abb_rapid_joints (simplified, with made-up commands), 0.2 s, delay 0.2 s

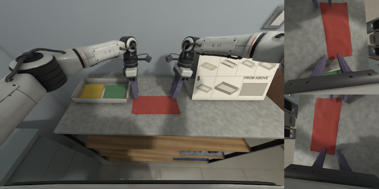R joints 102 25 -121 64 -55 80 -58, 527 -182 927, -23 11 -97, 97 -2 -23, 42. L joints 88 7 -92 53 -77 91 -44, 528 34 929, -21 -10 -97, -98 1 21, 46. Torso joints 384. Base. Head 0 49. Camera 148 0 1351, 66 0 -75, 0 -100 0
T_ROB_R: MoveAbsJ [102.3,24.5,-120.9,64.3,-55.0,80.3,-57.8], v10, fine, tool0;
T_ROB_R: g_MoveTo 42.2;
T_ROB_L: MoveAbsJ [88.0,7.1,-92.2,52.8,-77.3,91.4,-44.4], v10, fine, tool0;
T_ROB_L: g_MoveTo 46.4;
Set_torso [384.2];
Set_base [0.0,0.0,0.0];
Set_head [0.0,48.6];

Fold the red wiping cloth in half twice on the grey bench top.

T_ROB_R: MoveAbsJ [106.7,28.0,-121.0,72.4,-57.9,76.3,-53.9], v200, fine, tool0;
T_ROB_R: g_MoveTo 49.7;
T_ROB_L: MoveAbsJ [90.6,10.8,-92.0,61.7,-79.3,88.6,-39.6], v200, fine, tool0;
T_ROB_L: g_MoveTo 50.1;
